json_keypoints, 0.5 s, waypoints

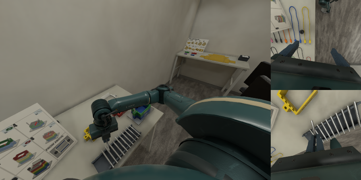R 354 -57 116, 0 11 -99, -14 -98 -11, 7. L 131 459 227, 0 0 -100, -100 0 0, 110. Base. Head -36 37. Camera 100 -51 582, 64 -47 -61, -59 -81 0
{"right": {"points": [353.4, -69.5, 235.7, 355.8, -43.7, 117.8, 352.0, -69.9, 115.0]}, "left": {"points": [131.3, 458.9, 347.2, 66.5, 459.2, 227.1, 196.5, 458.6, 227.3]}, "base": [0.0, 0.0, 0.000], "head": [-0.628, 0.650]}

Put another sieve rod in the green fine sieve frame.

{"right": {"points": [433.8, -209.9, 281.5, 456.6, -175.3, 168.4, 444.4, -190.2, 163.1]}, "left": {"points": [131.2, 458.9, 347.2, 66.4, 459.2, 227.1, 196.4, 458.7, 227.4]}, "base": [0.1, 0.0, 0.000]}
